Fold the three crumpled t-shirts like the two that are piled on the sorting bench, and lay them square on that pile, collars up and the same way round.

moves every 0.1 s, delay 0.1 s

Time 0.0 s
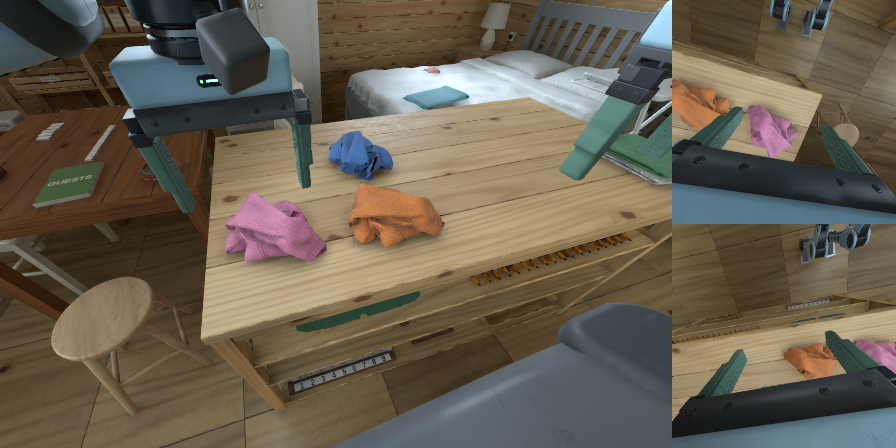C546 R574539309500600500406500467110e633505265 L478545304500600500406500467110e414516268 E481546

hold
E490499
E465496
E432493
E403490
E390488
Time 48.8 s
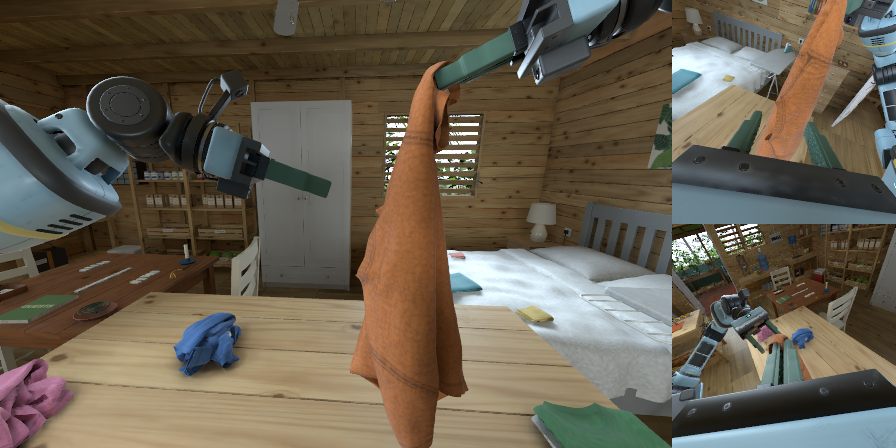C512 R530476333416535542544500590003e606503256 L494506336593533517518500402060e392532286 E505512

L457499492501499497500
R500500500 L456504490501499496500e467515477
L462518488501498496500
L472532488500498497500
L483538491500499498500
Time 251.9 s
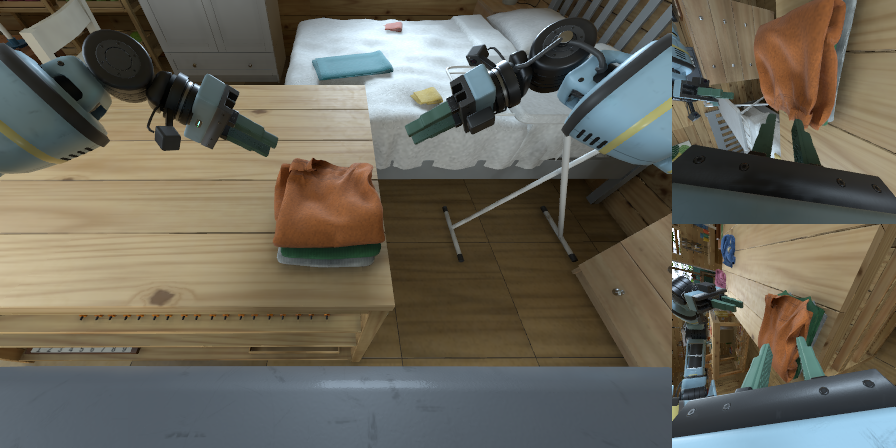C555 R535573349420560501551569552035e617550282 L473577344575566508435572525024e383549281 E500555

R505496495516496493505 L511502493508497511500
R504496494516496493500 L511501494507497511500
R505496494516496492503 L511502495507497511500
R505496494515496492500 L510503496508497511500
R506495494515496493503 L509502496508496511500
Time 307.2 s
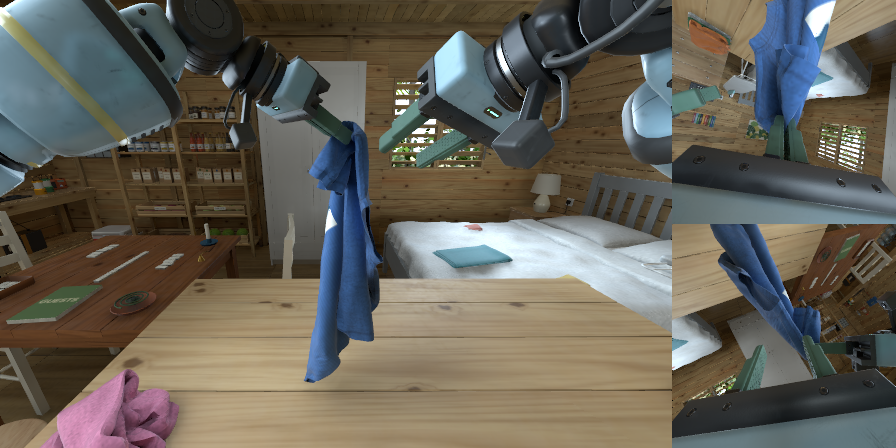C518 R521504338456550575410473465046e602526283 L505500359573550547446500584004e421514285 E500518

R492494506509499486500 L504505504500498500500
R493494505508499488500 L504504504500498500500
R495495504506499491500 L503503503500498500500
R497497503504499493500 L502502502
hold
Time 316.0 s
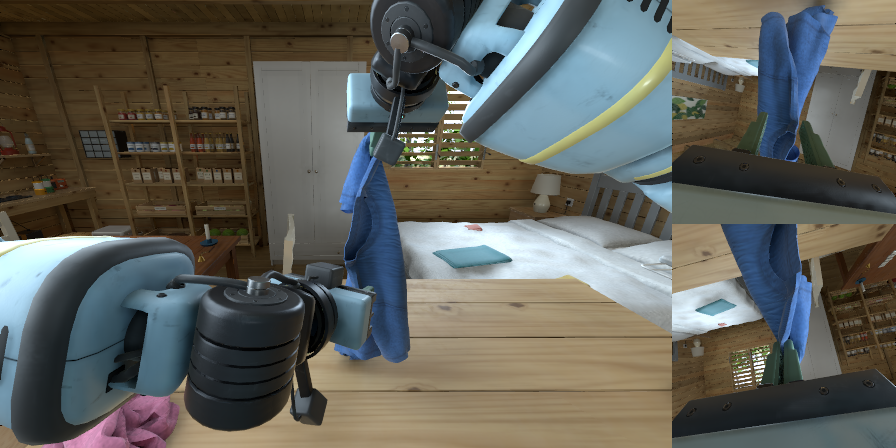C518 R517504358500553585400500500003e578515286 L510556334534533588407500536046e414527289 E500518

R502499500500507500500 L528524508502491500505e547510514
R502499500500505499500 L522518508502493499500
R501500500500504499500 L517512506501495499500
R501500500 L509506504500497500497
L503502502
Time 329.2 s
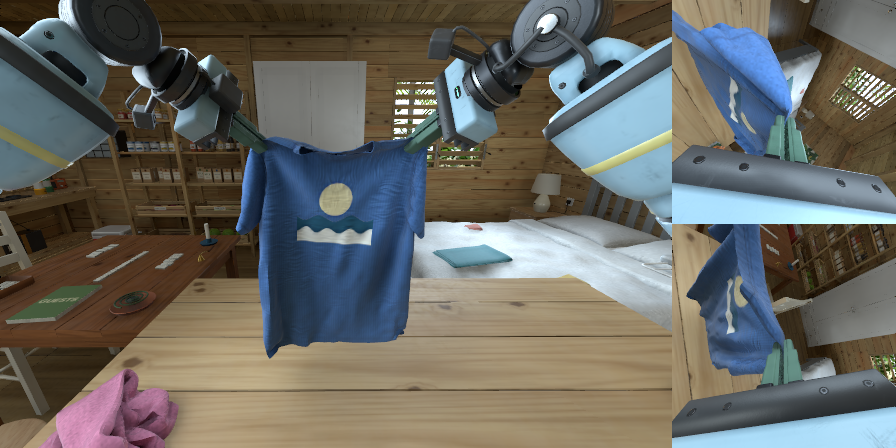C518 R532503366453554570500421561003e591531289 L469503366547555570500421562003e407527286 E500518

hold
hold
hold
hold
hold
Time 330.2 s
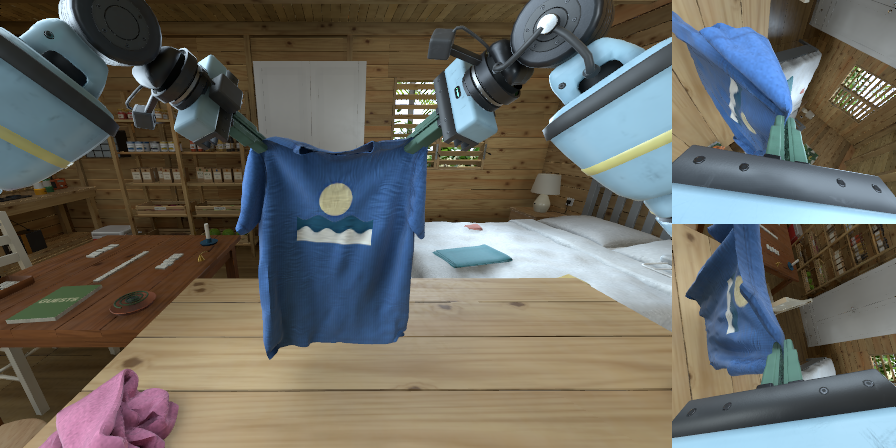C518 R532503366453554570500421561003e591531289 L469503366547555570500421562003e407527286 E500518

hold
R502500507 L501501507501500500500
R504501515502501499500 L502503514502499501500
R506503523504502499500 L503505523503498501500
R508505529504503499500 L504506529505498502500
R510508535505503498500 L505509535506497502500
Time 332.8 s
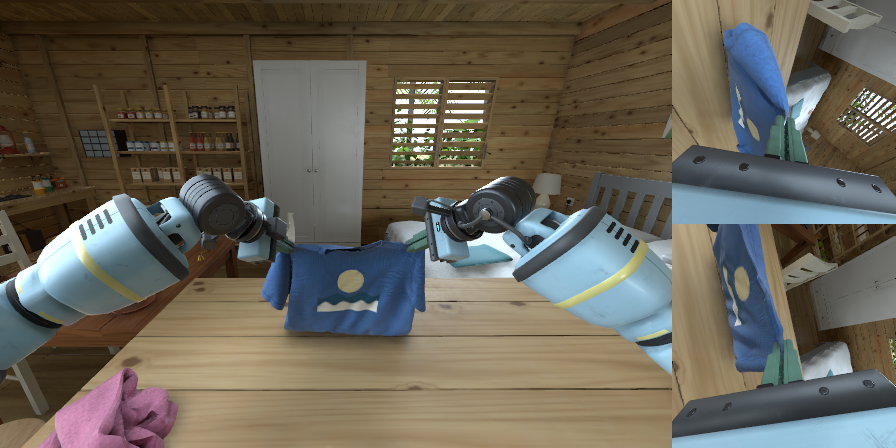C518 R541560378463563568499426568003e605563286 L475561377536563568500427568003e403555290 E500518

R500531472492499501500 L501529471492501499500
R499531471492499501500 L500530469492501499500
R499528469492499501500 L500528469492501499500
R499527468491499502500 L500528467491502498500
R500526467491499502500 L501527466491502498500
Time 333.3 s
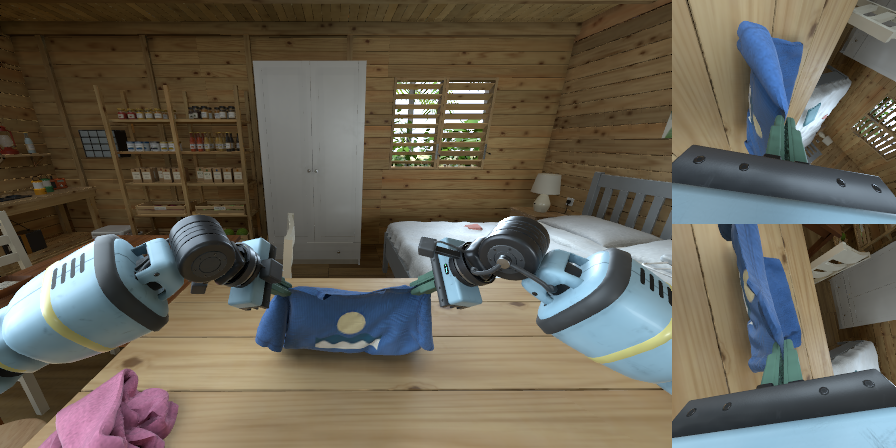C518 R541577362461571558500436577003e613571280 L476577361538571559499437577003e395562285 E500518

R500525467492499502500 L501526466492501498500
R501524466492499501500 L501525465492501499500e487508489
R501523465492498501500 L500524465492501499500
R500523464492498502500 L499523465492501498500
R500524463492499502500 L499524465492501498500
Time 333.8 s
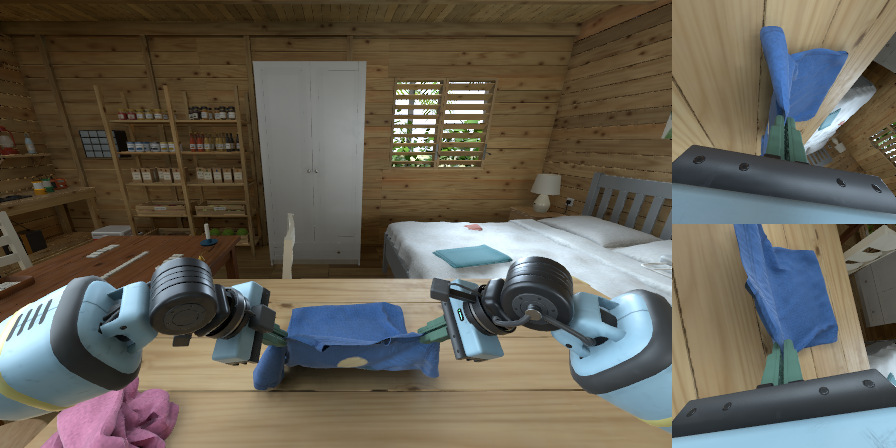C518 R541591344457578547500448586003e621577272 L476591343542578547499449586003e387569279 E500518

R500522464492499502500 L500520465492502498500
R500522462492499502500 L500520465492502498500
R499521461492499502500 L501520465492501498500
R499520462492499501500 L502521463492501499500e490506491
R499520463491499501500 L502522462491501499500
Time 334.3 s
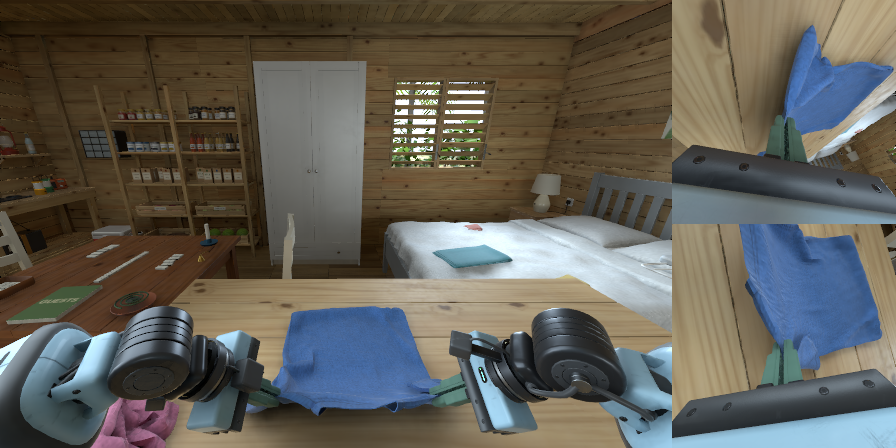C518 R541603324454582535500461592003e628580262 L476602323546582535499461592003e382574273 E500518

R500521463491499502500 L501521462491501498500
R501519464491499502500 L499519463492501498500
R499520463491499502500 L499519463491501498500
R498520462492499502500 L498519463491500498500
R498520461492499502500 L498518463491500498500
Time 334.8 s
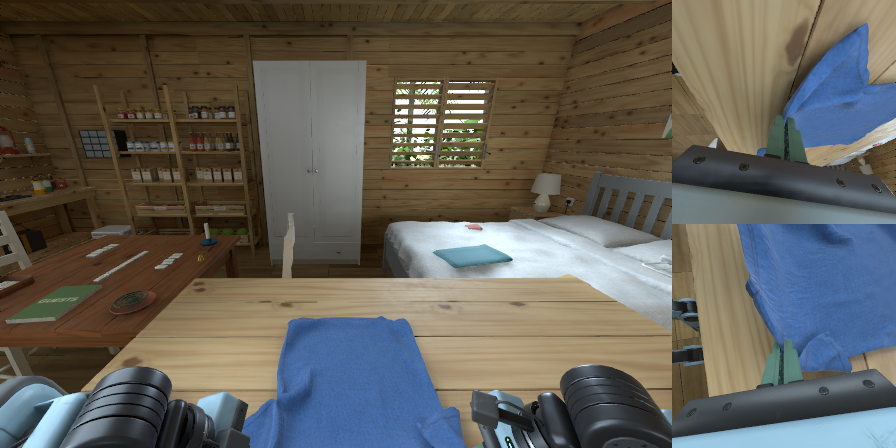C518 R541613303451585521500476597003e633582252 L476612303549585521499476597003e376578266 E500518

R499518460491499502500 L498517462492501498500
R500515463491500502500 L499516464492501498500
R502513469493500502500 L501515467493501498500e494504489
R502511476494500501500 L501512474494500499500
R501508482496499501500 L501509482496500499500
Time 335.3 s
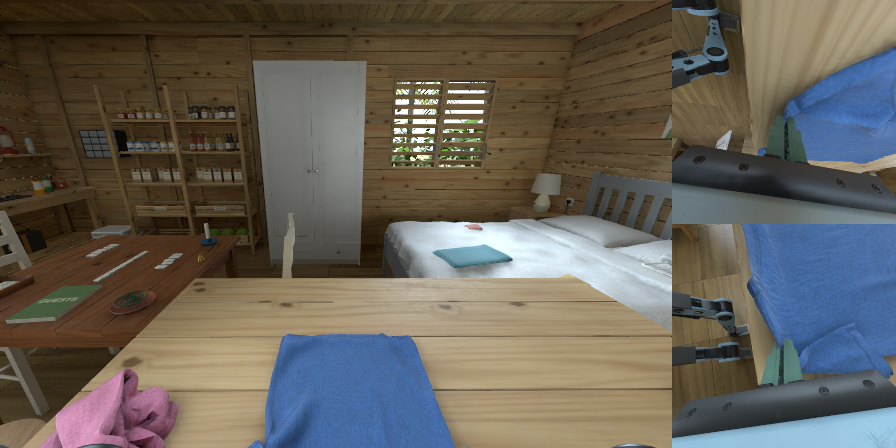C518 R541621284448585509500490599003e638581243 L476621284552585509500490599003e373581259 E500518

R500504490497499501500 L501506490497500499500
hold
R501500500
hold
hold
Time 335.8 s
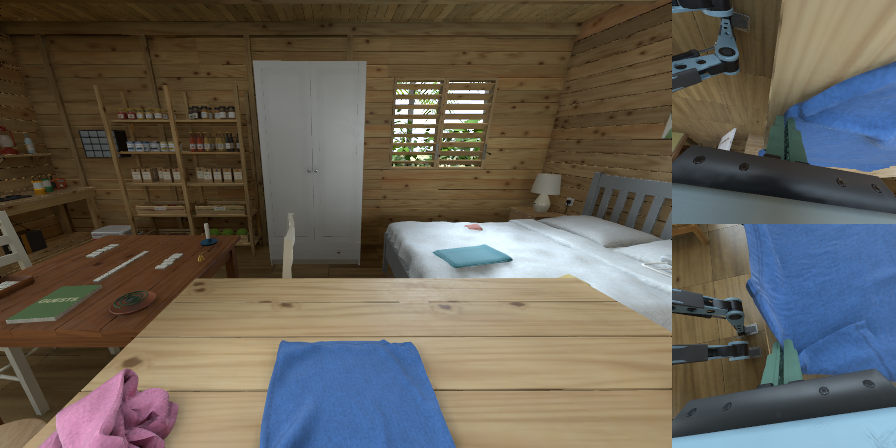C518 R541623281447585505499493600003e638581242 L476623280553585506499493600003e372582258 E500518

E500502
E500518
E500547
E500581
E500607
E500617
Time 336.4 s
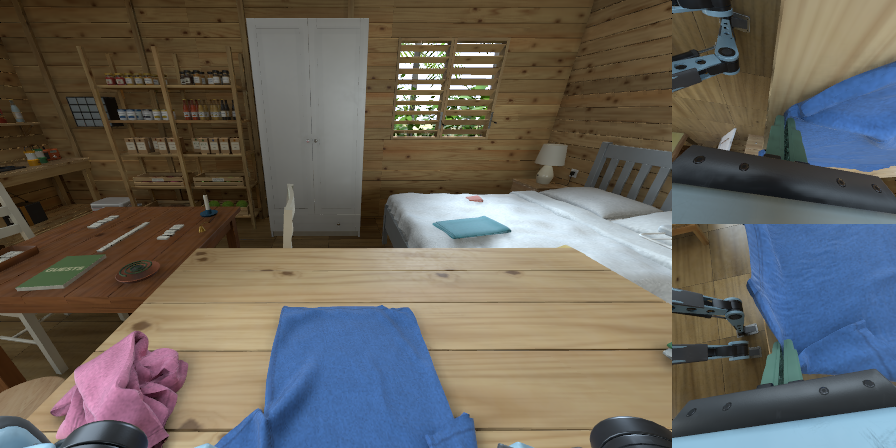C530 R541618281447585505499493600003e638576242 L476618281553585506499493600003e372577259 E500530

E500609
E500582
E500548
hold
hold
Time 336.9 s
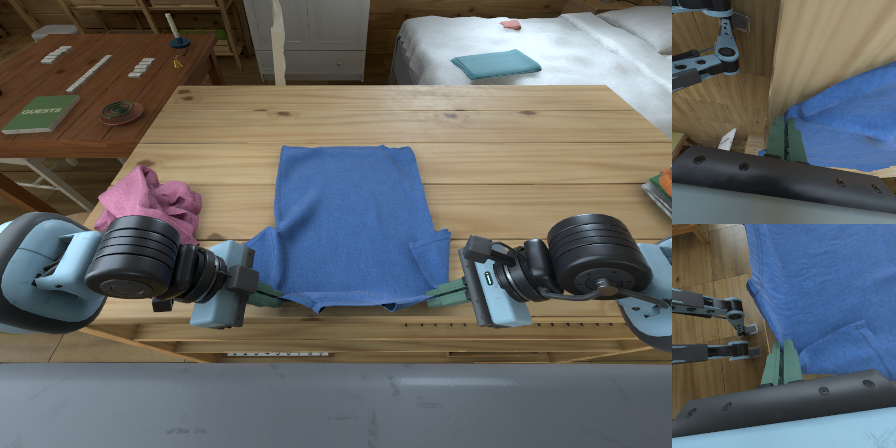C557 R541609286447585506500493600003e638567246 L476609286553585506500493600003e372568264 E500557

hold
hold
hold
hold
R500502496 L500502495
R500504492 L499503491
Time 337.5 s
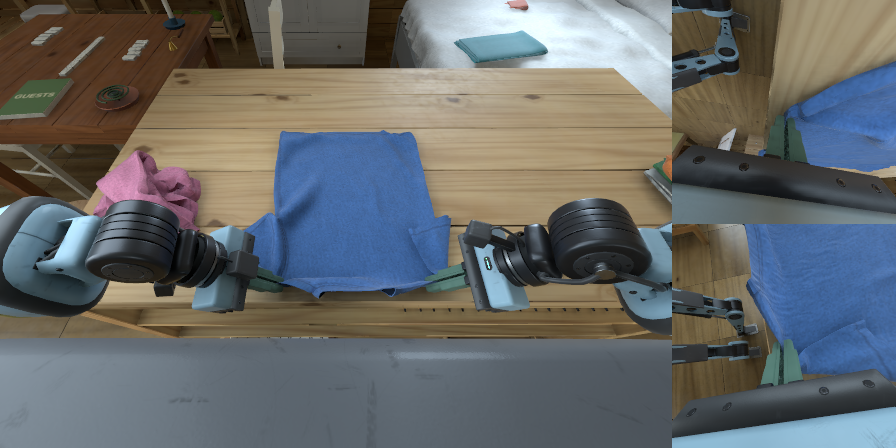C558 R541609285447585506500493600003e638567246 L476609285553585506500493600003e372568264 E500558

L499502493
R500501498
hold
hold
hold
R500500500500500500523 L500500500500500500523
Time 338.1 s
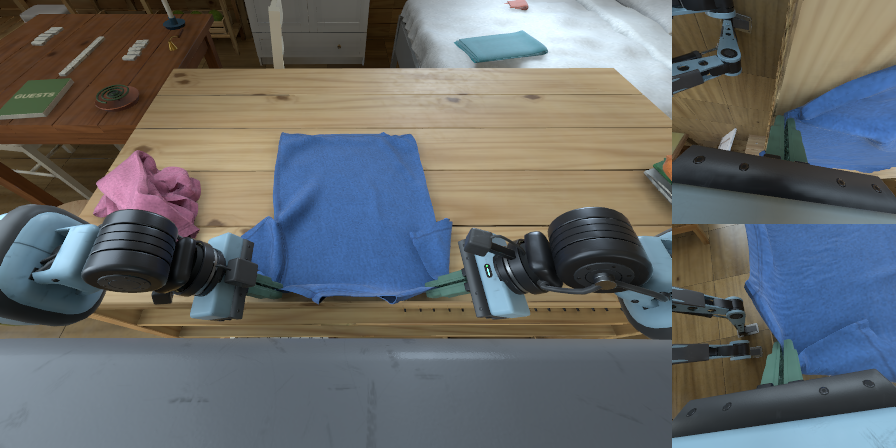C558 R541610284447585506500493600003e639567245 L476610283553585506500493600003e372568263 E500558

hold
hold
hold
hold
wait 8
R502496499497500500507 L499496500497500500507
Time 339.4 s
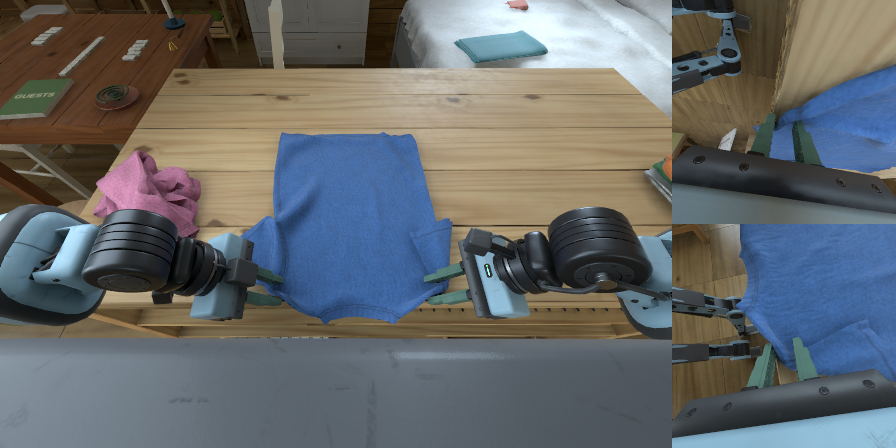C558 R541610284447585506500493600026e639567245 L476610283553585506500493600026e372568263 E500558

R504492499494500500512 L497492499494500500512
R506485499493500500500 L494485500493500500500
R508480499494500500503 L491480501493500500503
R512476501496500499500 L488476503
R514475504 L486474504498500501500
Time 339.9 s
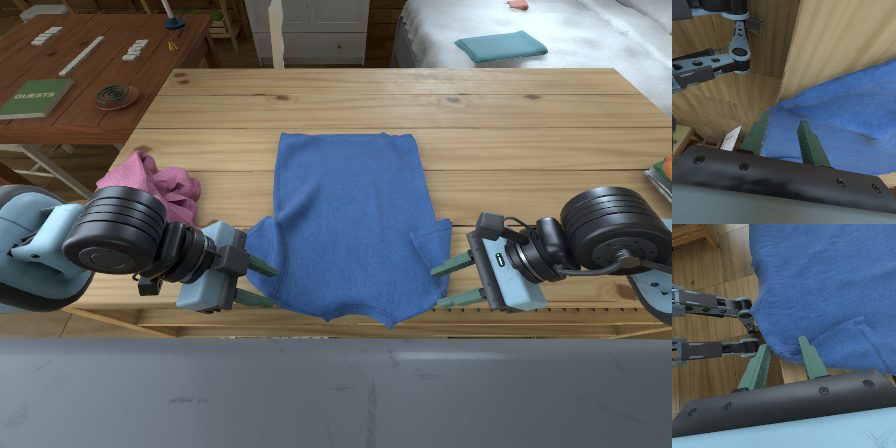C558 R544602283447585498500503600041e640562246 L473603284553585497500503600041e370563263 E500558

R514475507500500499500 L486475505500501502500
R514477509501500498503 L487477508502501502503
R514479512502500498500e503486500 L488479511502500501500
R513481513502500499500 L488482511502500501500
R510485512502500499500 L490486510
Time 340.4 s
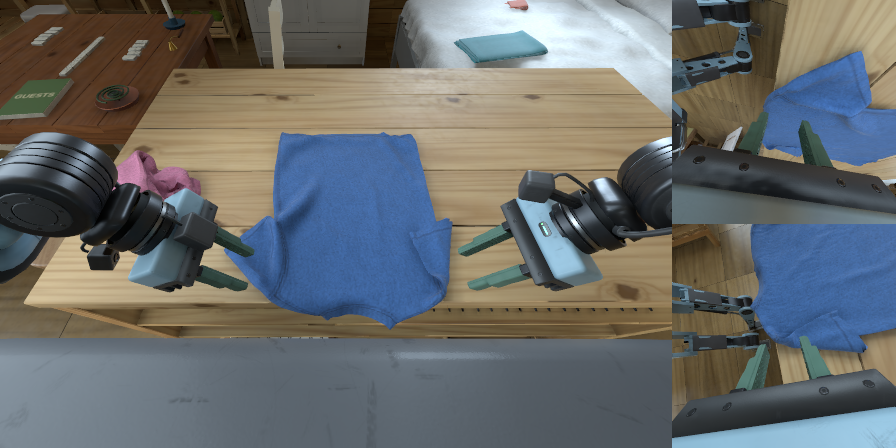C558 R552590288449586499500501600044e642555245 L466590288551586499500502600044e367555261 E500558

R506490509 L494489508501500501500
R502495504 L497494505
R501498502
hold
hold
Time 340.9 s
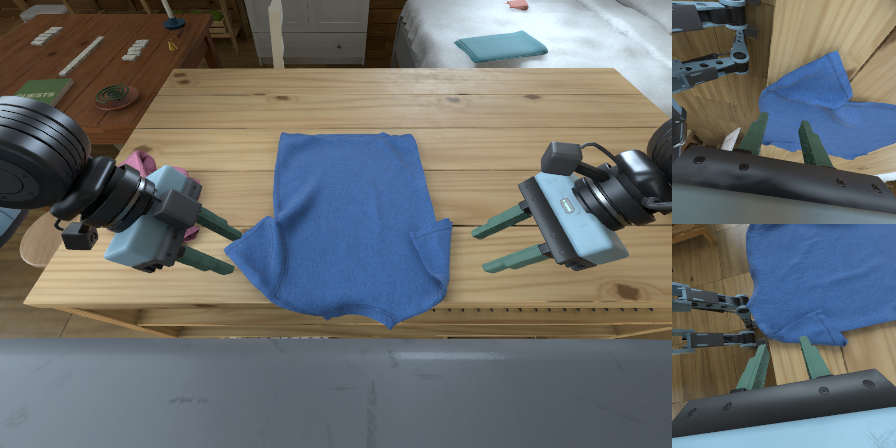C558 R554586291450587500500500600044e642554245 L463586290550587500500500600044e366554261 E500558

R500501508500502500504 L505500503499497501500
R501500518500504499503 L510499506498494502505
R504500529500507499500 L516499509496492503500e516499523
R506500538500509500503 L520500511495489504500
R505501545500511500500 L526499512494487505500
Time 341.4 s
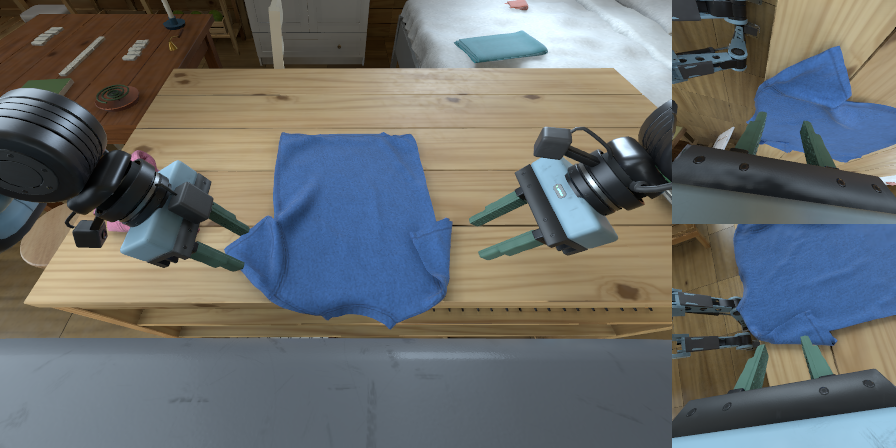C558 R555586300451587504508500600048e639557251 L468586293547588501491504599049e373555270 E500558

R503502549500512499500 L530500511493485505500
R502501550501513499500 L532500510493484506500
R502500549501513499505 L534501508493484506500
R502500547500512499500 L536501505493485505500
R501501548500513500500 L539501504495485505500e543494529
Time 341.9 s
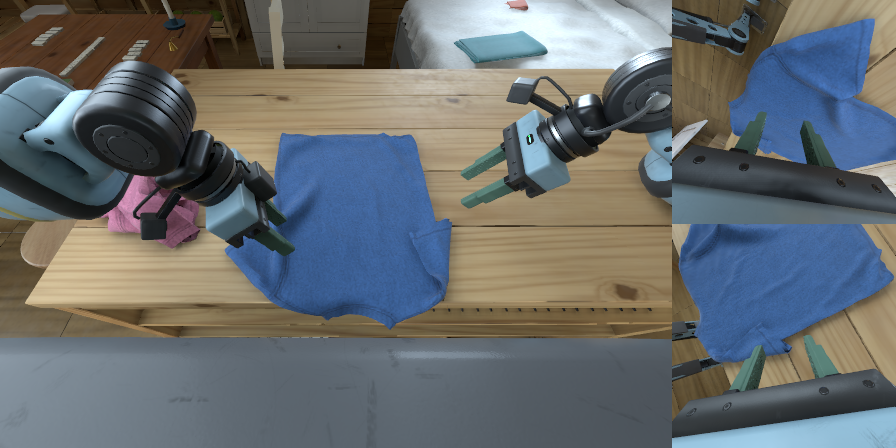C558 R557587326454587514529500596055e630562265 L485587299537593501462514591049e393555289 E500558

R499503549501513500500 L543502503499485504500
R498503548501511499500 L547502502504485503500
R497504545500511499500 L549503500506486502500
R497504542500510499503 L547504499506487502500
R495505540501510499500 L547506498505487502500
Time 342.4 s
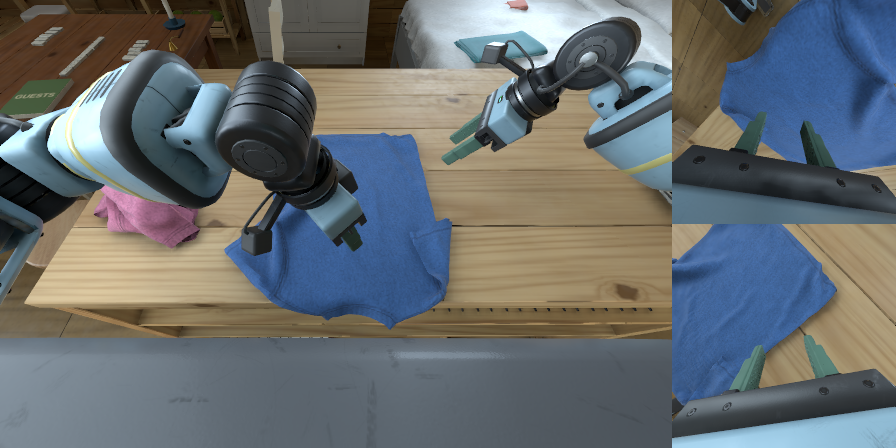C558 R556589351458588523549501587055e618563278 L509588300529595512438509578049e421552301 E500558

R492506538501510500500 L547508497505487502504
R491508538501510500500 L548510496506487502500e557496503
R492511537501510499500 L547511497506487502497
R493514538500511499500 L546514497506487502500
R494517538500511500500 L542517496506487502500
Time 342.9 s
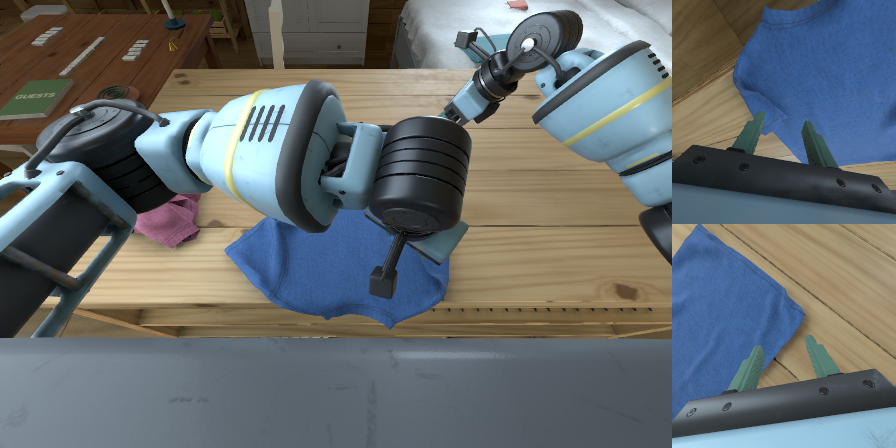C558 R552593372464588530564500577058e604562289 L535593298520594527421499561050e452551301 E500558

R495520534501508500505 L535521498504490501500
R495523529 L527524501502495500500e528508491
R496521521 L518524501
R497516513501501499497 L512519500
R499508506 L506511499
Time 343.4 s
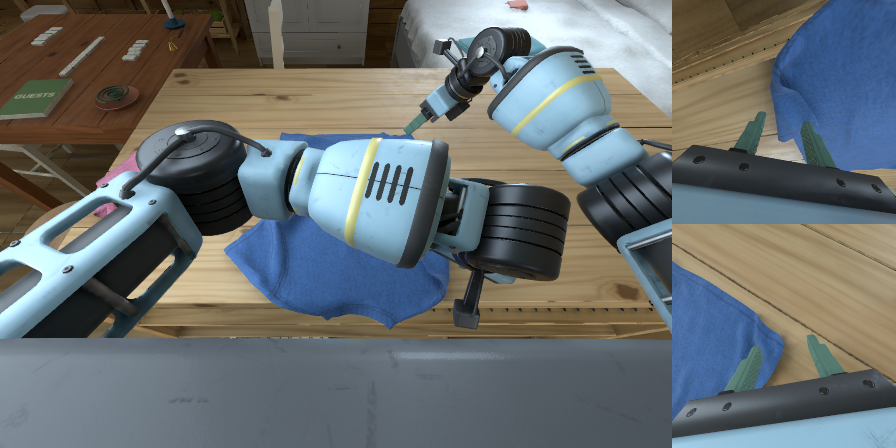C558 R550604386467588533570500571061e591562295 L550604297515593534414495551050e467555296 E500558

hold
R501501500500500500500 L500501500500500500500
hold
hold
hold
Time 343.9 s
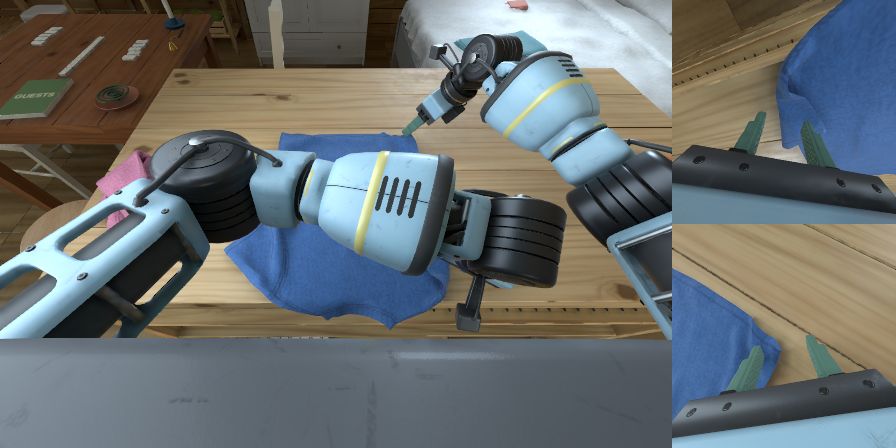C558 R550605387467588533571500571060e590562295 L551606297515593534414495551050e468555296 E500558

R499505499 L500503501
R499510498 L501506503
R499512498 L502508504
R499510498 L502508504
R499507498
hold
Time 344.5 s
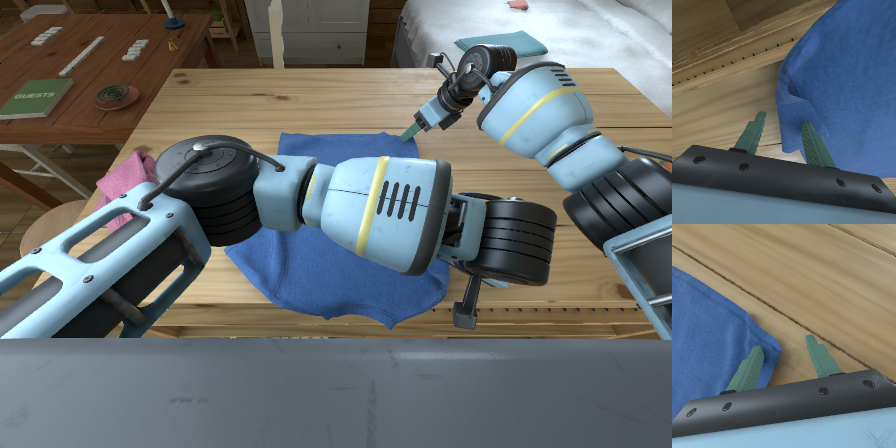C558 R549610386467588533571500571060e590565294 L552609299515593534414495551050e468557296 E500558

L500500500
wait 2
R500501501 L500501500
R499502501 L500502501
R499502501 L501502501
R499503501500500500493 L500502501500500500494
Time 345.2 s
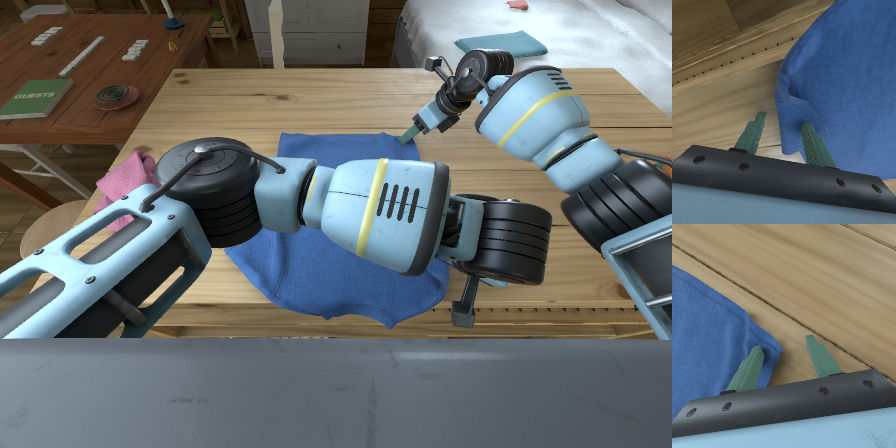C558 R549611387467588533571500571060e590565295 L552610299515593534414495551050e468557296 E500558

R498502499 L499502501
R497501498500500500488 L498503502500500500488
R498501497 L498502502
R498501497500500500492 L497501502500500500494
R497501497 L497500502
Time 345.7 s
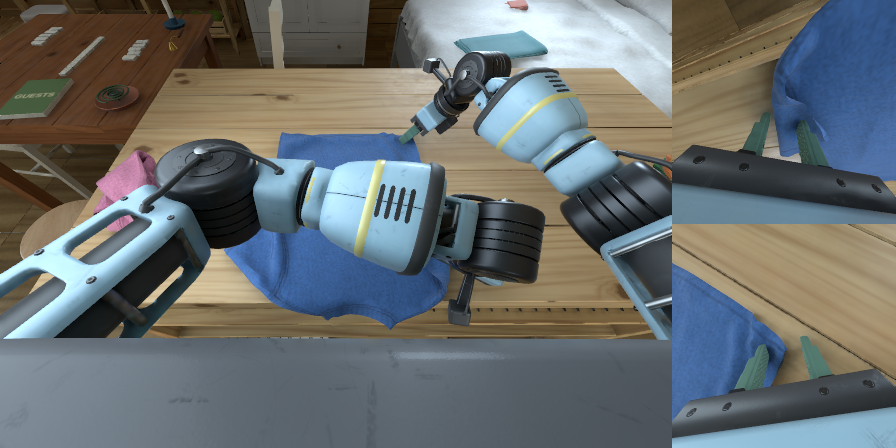C558 R548611385467588533571500571038e590566294 L551611300515593534414495551032e467558296 E500558

R497501498500500500492 L497501502500500500490
R497501498 L497502503500500500490
R497501497500500500493 L497502503500500500495
R496502497 L497502503
R497502498500500500490 L498503502500500500493
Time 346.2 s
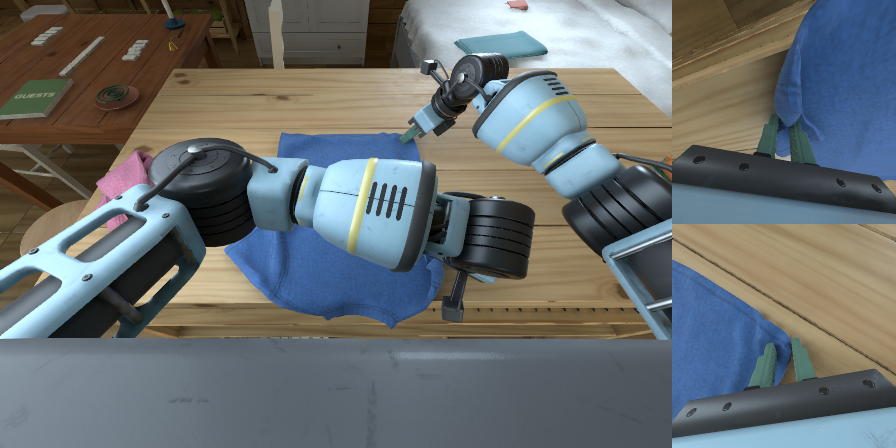C558 R546611384467588533571500571022e591567294 L550611301515593535414495551017e465558297 E500558

R496502498500500500490 L497503502
R497502498500500500495 L497502502500500500497
R497503497 L497503503
R497503498500500500495 L497503502
R497503498 L496503502
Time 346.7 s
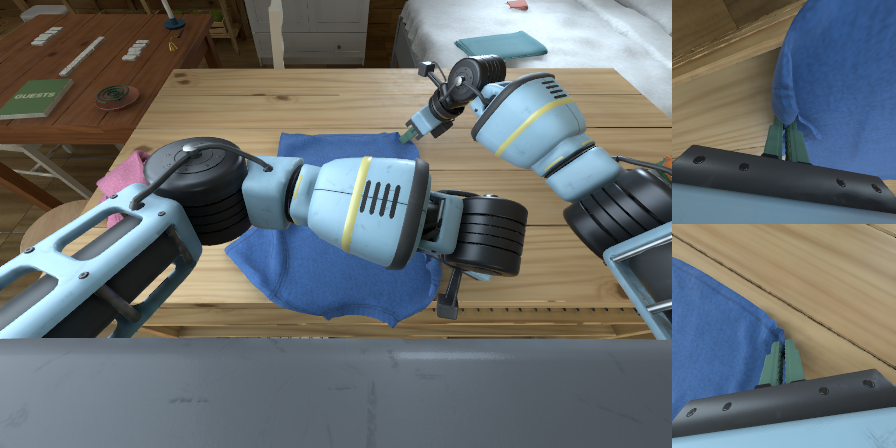C558 R544611383467588534571500571004e592568293 L548611302516592535414495551006e464558297 E500558

R497503498 L496503503
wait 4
R499504500
hold
hold
R498500500500498499500 L498499501499499499500
R497496500500496497500 L497495502498498499500
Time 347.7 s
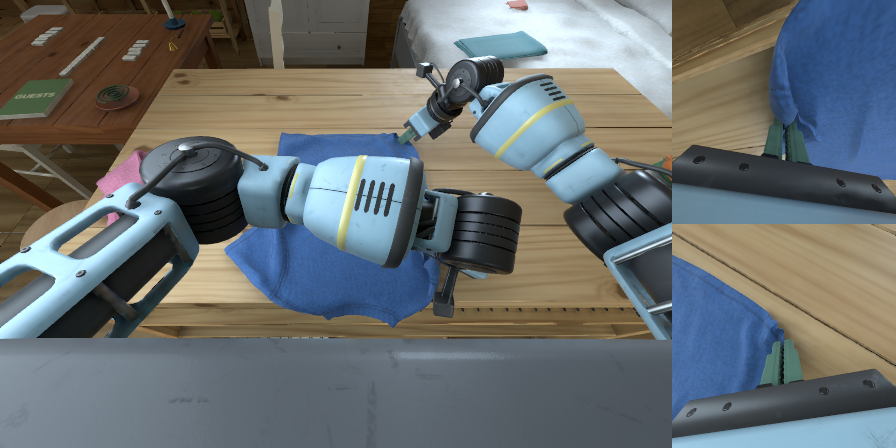C558 R543611382467588534571499571004e592568293 L547611303516592535414495551006e462558298 E500558

R495490500501494496500 L495490502497497498500
R494486500502492495500 L494486501497496496495
R493486499503490493500 L492485499496495495500
R493488499503489492500 L491487499495495495500
R493489500503488492500 L491489499494495495500
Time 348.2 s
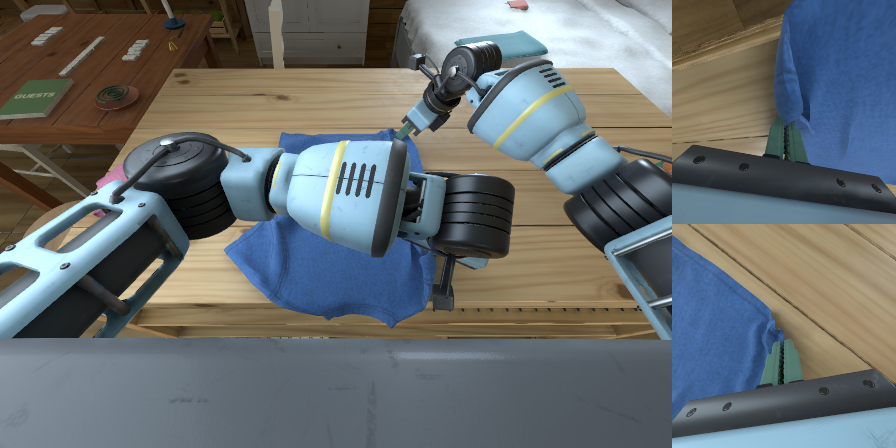C558 R541606382471590532560491580004e590563295 L544605303519593530411504545004e456558299 E500558

R494491501503487492500 L491491500495494494500
R494492501504487492500 L491492500495494494500
R492494500504488492500 L490494500494494494500
R492495500504488491500 L491495500494494495500
R493497500503488491500 L492496500495495495500
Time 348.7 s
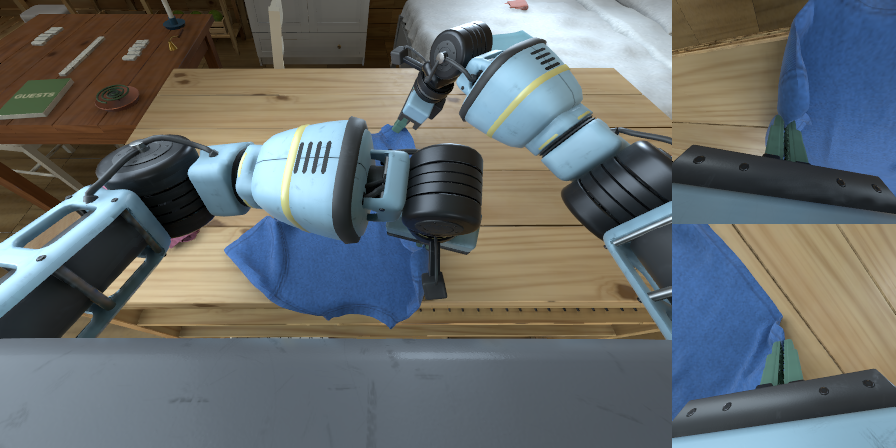C558 R537601382477592532537478590004e586559297 L539600303526594523408518534004e448560300 E500558

R493497500503488492500 L492496499495495494500
R492497499503488492500 L492497499495494494500e484504500
R491498499504487492500 L491498500494494494500
R492499499504487492500 L491499500494494495500
R493500500503488492500 L491500500494494495500
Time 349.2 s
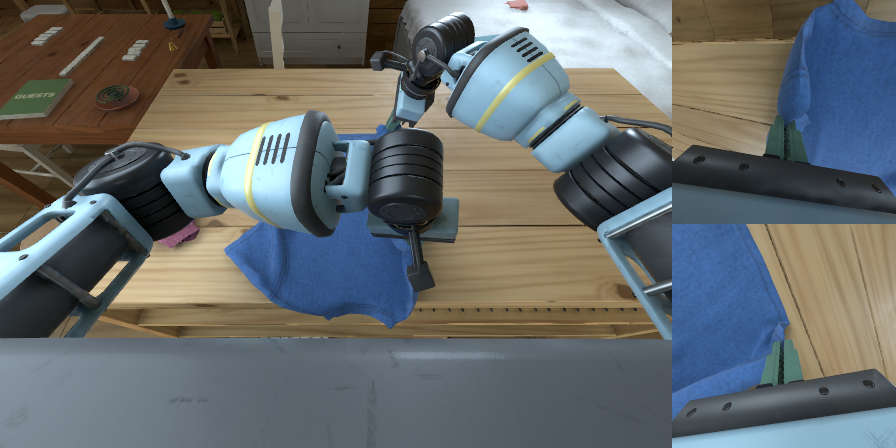C558 R533600382484593534512468594004e583557299 L534599303534592517407530522004e440564300 E500558

R493500500503488491500 L492500500495495494500
R493501500503488491500 L491501500495495494500
R493502500504488492500 L491501499495494494500
R493502500504488492500 L492501499494494494500
R492502499503488492500 L491501500495494495500
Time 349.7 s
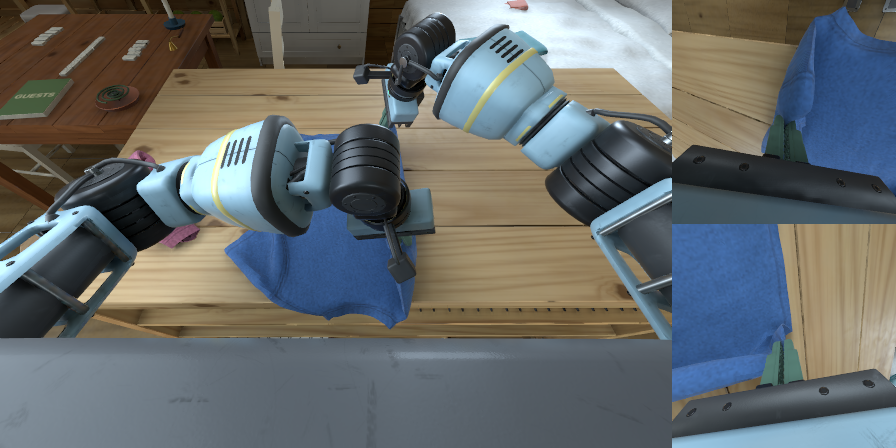C558 R529601382491592537485462591004e580556300 L530599302542590512409541509004e431569298 E500558

R492502499503488492500 L491502500495494495500
R492504499503487492500 L491503500495495494500
R492505500504487492500 L491505500494495494500
R492505500504488491500 L491506499494494494500
R492506500503488491500 L491507499495494494500
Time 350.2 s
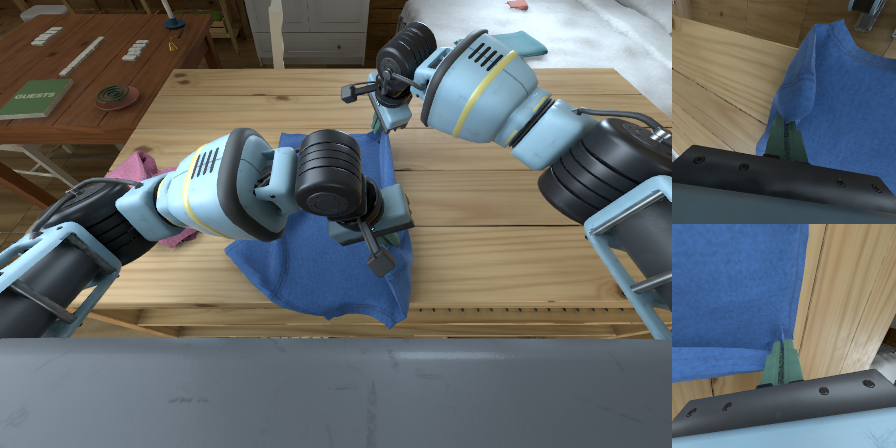C558 R525603381496591541459461582004e577555300 L525601302550586508414551495004e422575294 E500558

R492508500503488492500 L491508500495494494500
R494511500503489493500 L492510500495495495500
R495512500503491494500 L493511500496496496500
R495510500502493495500 L495510500497497497500
R496508500501495497500 L497507500498498498500
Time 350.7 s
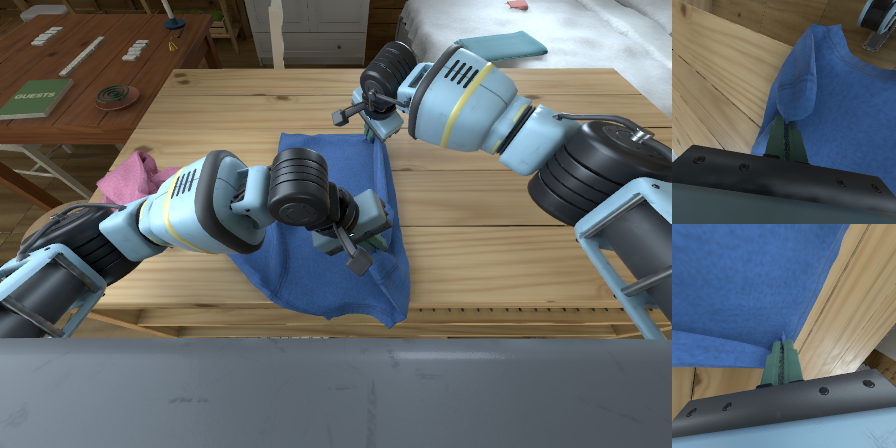C558 R521607381500589546439464570004e574556300 L521606302557582506420557483004e415581289 E500558

R498505500501497499500 L498504500
L499501500499499500500
hold
hold
hold
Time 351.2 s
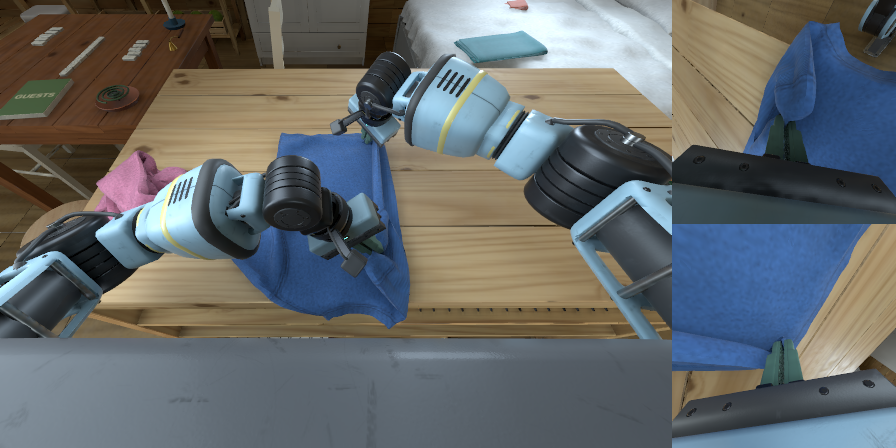C558 R520609381500588547436464567004e574557300 L520607302558581506421558480004e414582288 E500558

R498500501 L495500500
R496499502 L491499500
R496499502 L492499499
hold
L500501500
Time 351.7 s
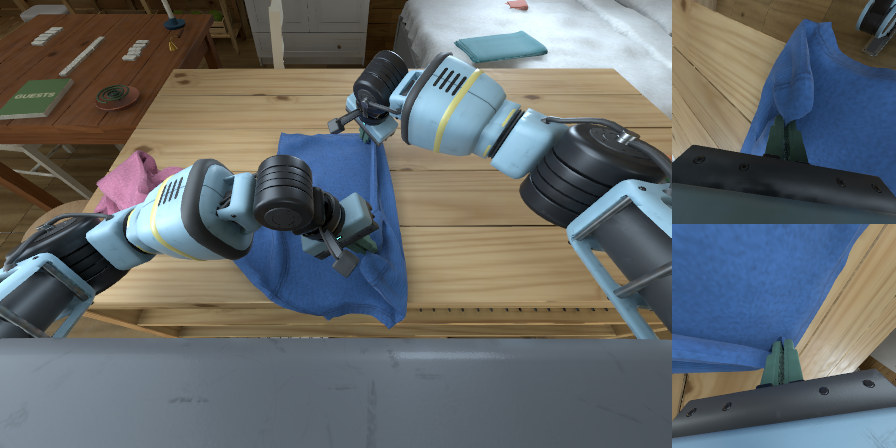C558 R519609382500588547436464568004e573557301 L517607302558581506421558480004e412582287 E500558

Le499497501
hold
hold
hold
R498498501500500499521 L498497500500500500518
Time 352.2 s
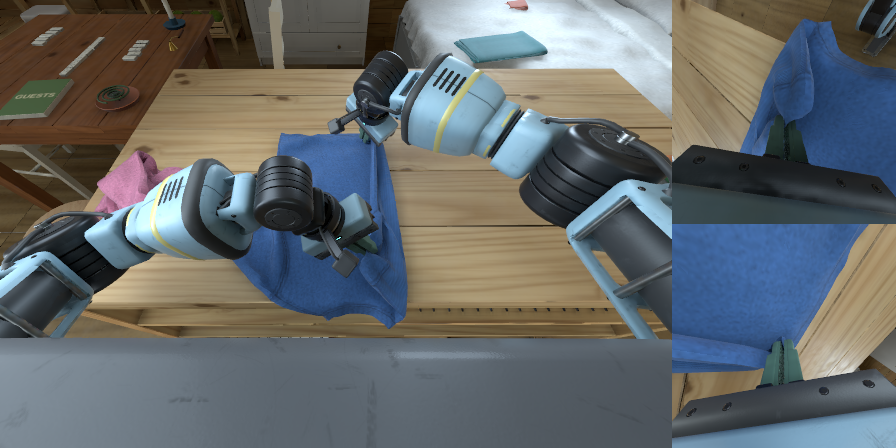C558 R519609382500588547436464568004e573557301 L517607302558581506421558480004e411582287 E500558

R496496502 L496495500
L496496500
hold
hold
hold
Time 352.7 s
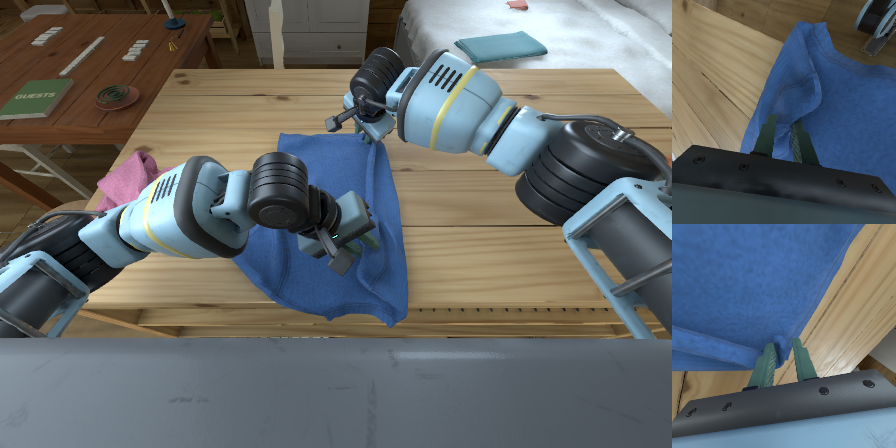C558 R518608382501588547435465568024e571556301 L516606302558581506421558480022e410581287 E500558

hold
hold
R498492501500500500505 L494494500500500500504
R496484501499500501514 L488488500501501500510
R495480500498502503500 L480483500503502500500
R498483498497504506508 L476482500505504501504
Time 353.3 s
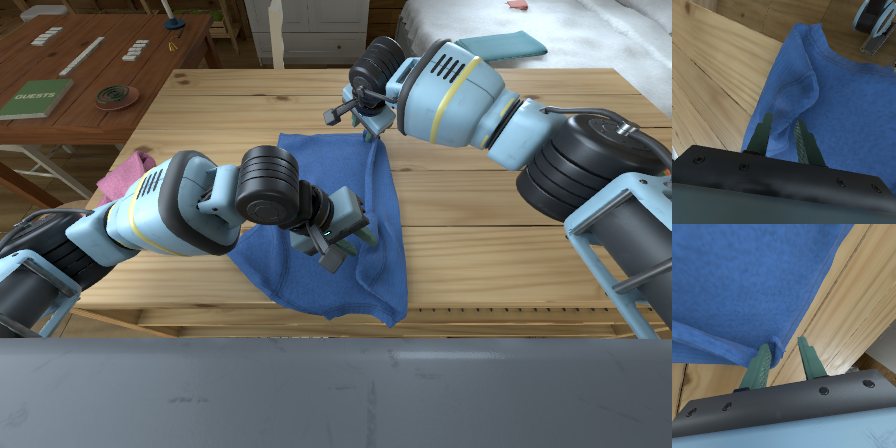C558 R517603382499589545437464569038e571554301 L511601302558581506421558483032e406578287 E500558

R504486494495506510500 L474482503508507503500
R510490489493508512508 L475485507510509504503
R515493486492509513500 L476486509510509504500
R517494484492509513508 L476488510510509504504
R517496482493509513500 L476490512511509505500
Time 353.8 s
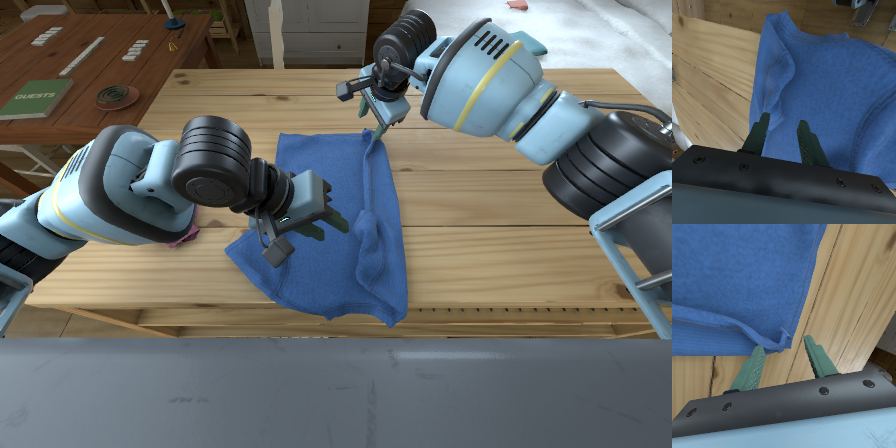C558 R522597377486592536456462581062e582554300 L498593306555583512416554505043e395570285 E500558

R515498480493508513507 L476491513511509505503
R512499482491508512500 L477493514511510505500e483485494
R510499484490508511506 L477495515511510506500
R508500484489507509500 L475497516510510508500
R507501483489506508506 L475497517510510510504
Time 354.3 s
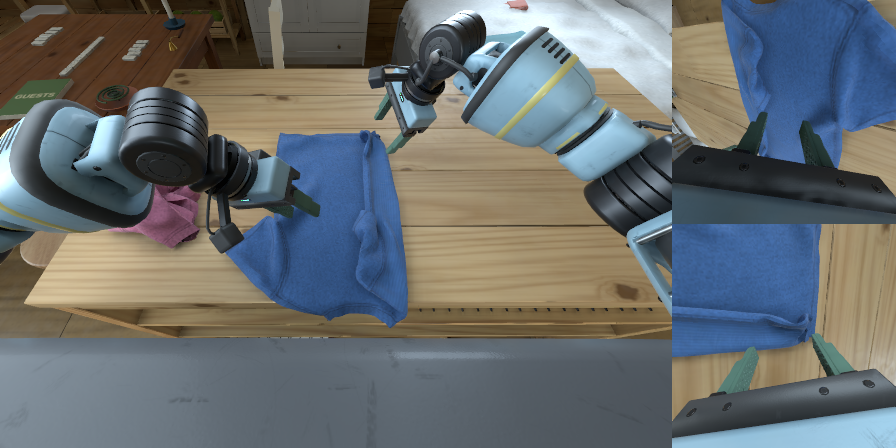C558 R529596367471593524476469592075e594558295 L485589313548585520414541530046e387563282 E500558

R506501483489506508500 L475496519510510510500
R507501483489506508506 L475496520510510510503
R507501482488506508500 L473497524510510510500
R506501481488506508506 L473499526510510510500
R505502481489506508500 L474500528510510510500
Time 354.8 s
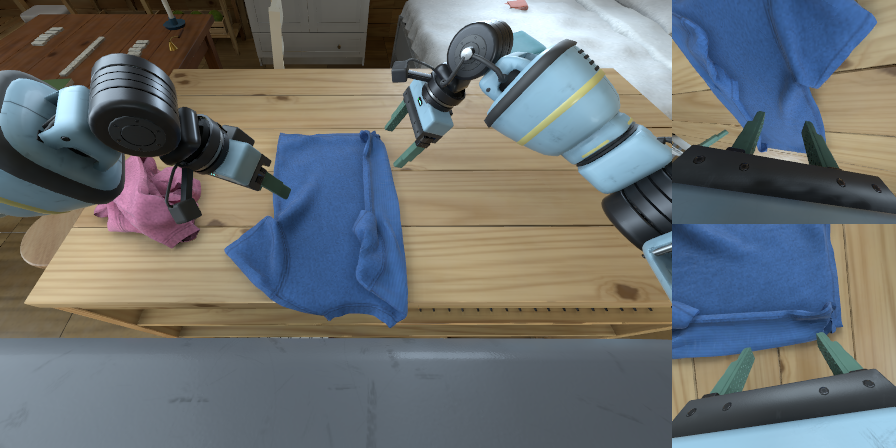C558 R532596357459591509491486599094e600561291 L471588325537589528417518553053e382558279 E500558

R505504481489506507503 L476500528510509509503
R504503483491505506500 L481500524508508508500
R502502487493504504500 L487500518506506506500
R501502493496502502500 L493500511504503503500
hold
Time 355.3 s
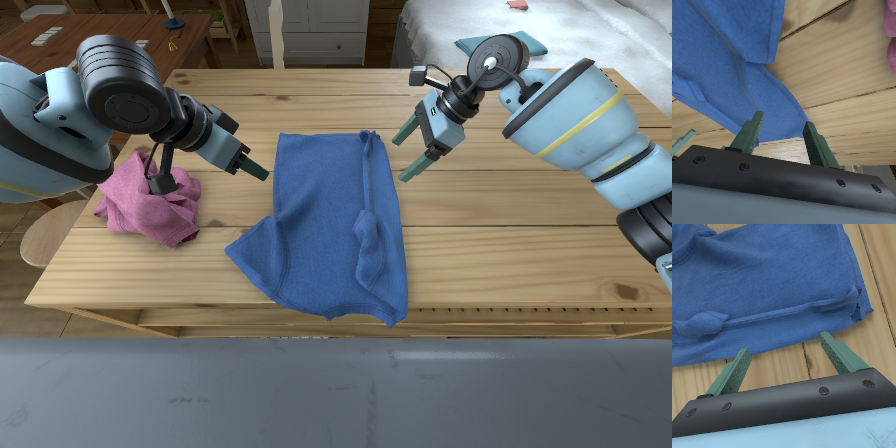C558 R534598350451587500500500600097e605564288 L462588336530588536423500564056e380556278 E500558

hold
hold
R500501504
R500502509
R499503515
R499504519500500500505
